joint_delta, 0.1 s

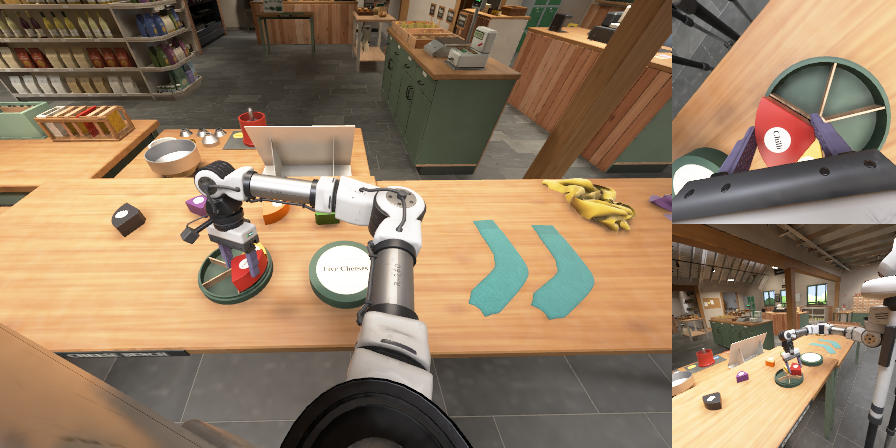R joints -2 89 -87 101 -75 98 -70, 502 375 64, -24 -14 -96, 8 98 -16, 72. Torso joints 642. Base. Head 21 45. Camera 246 29 576, 66 25 -71, 36 -93 0

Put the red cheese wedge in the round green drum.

R503498503504495492498492
